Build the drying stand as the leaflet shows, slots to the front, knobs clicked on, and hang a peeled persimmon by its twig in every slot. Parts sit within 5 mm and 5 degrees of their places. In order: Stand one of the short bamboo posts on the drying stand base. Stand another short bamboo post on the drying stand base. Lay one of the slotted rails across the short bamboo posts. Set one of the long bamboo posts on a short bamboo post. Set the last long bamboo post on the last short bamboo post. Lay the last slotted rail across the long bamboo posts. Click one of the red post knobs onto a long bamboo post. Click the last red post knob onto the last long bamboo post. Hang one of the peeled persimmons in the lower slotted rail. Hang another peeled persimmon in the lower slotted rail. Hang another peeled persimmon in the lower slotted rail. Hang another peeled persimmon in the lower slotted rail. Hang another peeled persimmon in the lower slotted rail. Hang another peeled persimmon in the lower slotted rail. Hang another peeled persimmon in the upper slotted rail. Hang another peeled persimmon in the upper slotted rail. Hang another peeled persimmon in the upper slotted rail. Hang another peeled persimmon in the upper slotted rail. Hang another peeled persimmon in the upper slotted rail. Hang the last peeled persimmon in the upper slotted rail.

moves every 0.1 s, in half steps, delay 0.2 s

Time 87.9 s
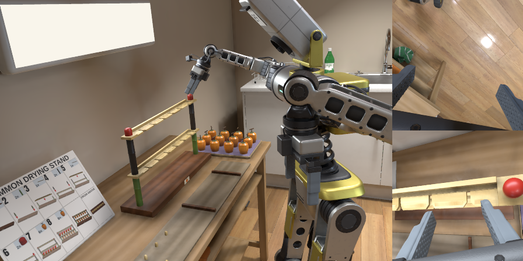C518 R481586647446583489520525595062e578567647 L547593414500600500511500401110e609567393

R502502451483454514500
R502504451484454515500
R503508446482466516500
R503516434478488521500
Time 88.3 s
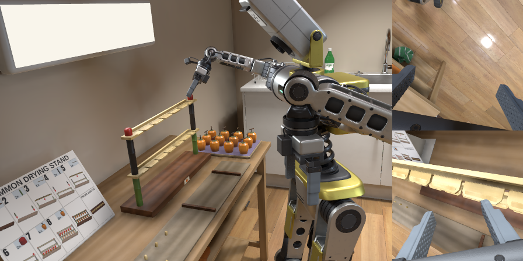C518 R481586635447573458481538590062e578568647 L547593414500600500511500401110e609567393

R502526425471506526500
R503540424468518528500
R503554431467524526500
R505570445469522525500
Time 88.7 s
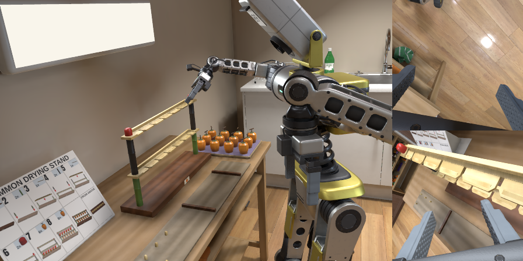C518 R482590620439554443467548581062e588572645 L547593414500600500511500401110e609567393

R505578459479522523500e544552476
R504576476499528517500e533532481
R502564489515530509500e522496493
R502554496522530505500e501456509
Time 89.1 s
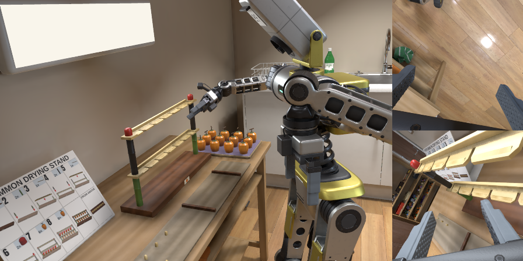C518 R482606609421532447472557577062e598580641 L547593414500600500511500401110e609568393

R502544499523528506500e474424522
R502546499526528507500e440414529
R500556500529532508500
R502568503532538506500e388474525
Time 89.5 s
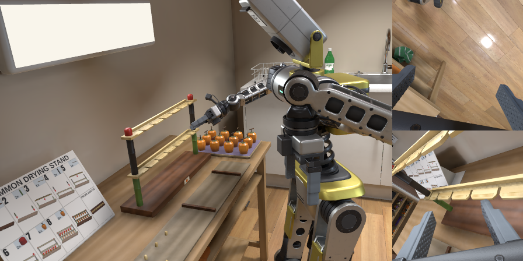C518 R483617608410534471487542590062e593567645 L547593414500600500511500401110e609568393

R505572508535540506500e367504515
R506574510535538506500e352530500
R506574510533538507500e349556480
R505564508529534508500e376568470
